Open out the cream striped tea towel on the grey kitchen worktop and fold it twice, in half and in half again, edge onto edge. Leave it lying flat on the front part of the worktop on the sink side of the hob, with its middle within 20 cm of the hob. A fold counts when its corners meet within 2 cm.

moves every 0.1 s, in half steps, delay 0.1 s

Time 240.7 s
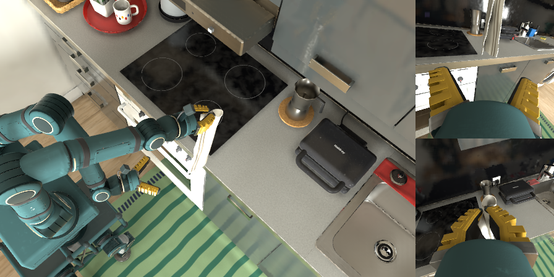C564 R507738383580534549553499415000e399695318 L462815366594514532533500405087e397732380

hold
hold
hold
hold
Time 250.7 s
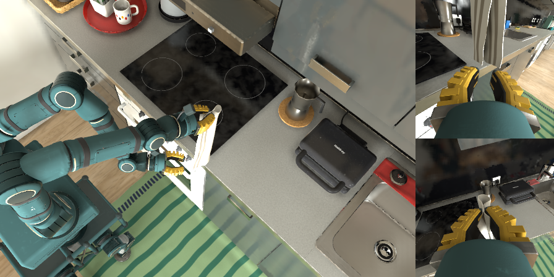C564 R507738383580534549553499415001e399695318 L486820378599514498497507400023e401742408

hold
hold
hold
hold
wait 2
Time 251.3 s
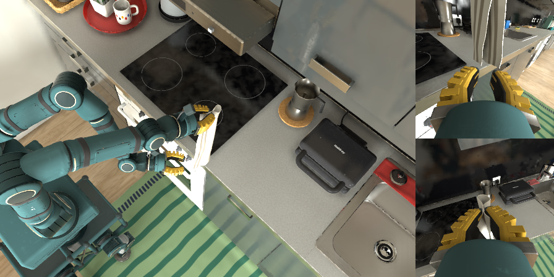C564 R507738383580534549553499415001e399695318 L486820378599514498497507400023e401742408

hold
hold
hold
hold
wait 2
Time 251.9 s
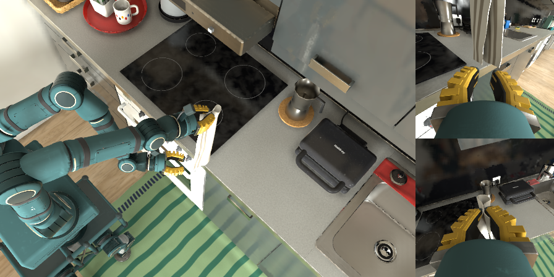C564 R507738383580534549553499415001e399695318 L486820378599514498497507400023e401742408

hold
hold
hold
hold
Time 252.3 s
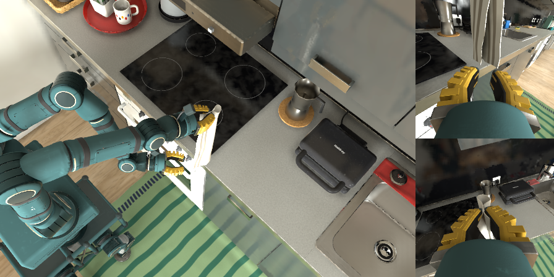C564 R507738383580534549553499415001e399695318 L486820378599514498497507400023e401742408

hold
hold
hold
hold
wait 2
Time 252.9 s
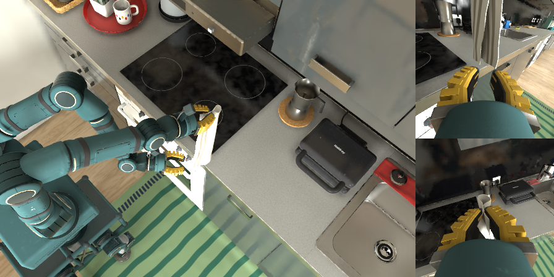C564 R507738383580534549553499415001e399695318 L486820378599514498497507400023e401742408

hold
hold
hold
hold
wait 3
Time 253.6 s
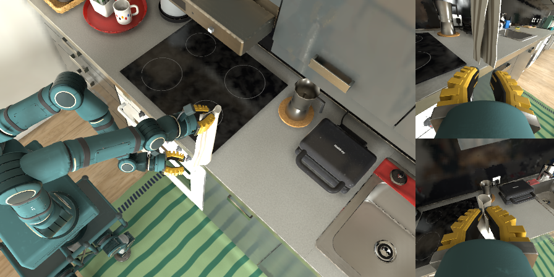C564 R507738383580534549553499415001e399695318 L486820378599514498497507400023e401742408

hold
hold
hold
hold
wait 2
